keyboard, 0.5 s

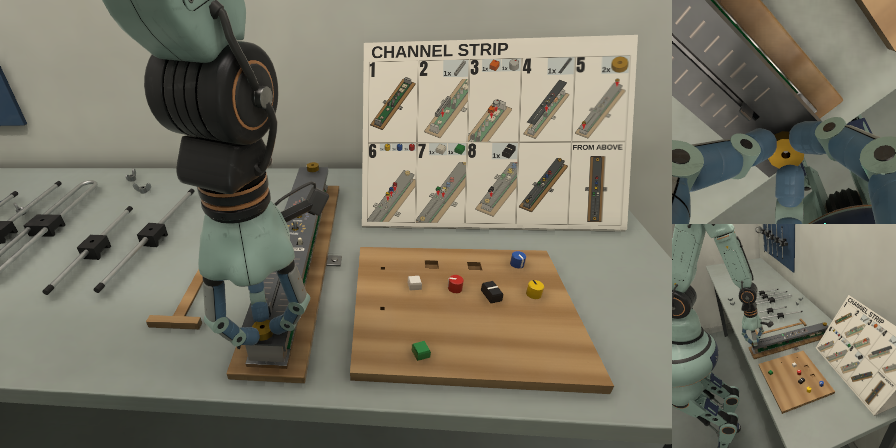R -97 347 329, 0 100 0, 22 0 -98, 15, tips 0 -14 145, 15 4 145, -12 11 145. Base. Camera 404, -3 56 83, 100 5 0

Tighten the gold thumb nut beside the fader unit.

> r4 z3 thumb -1 -24 13 index 35 5 22 middle -25 26 22
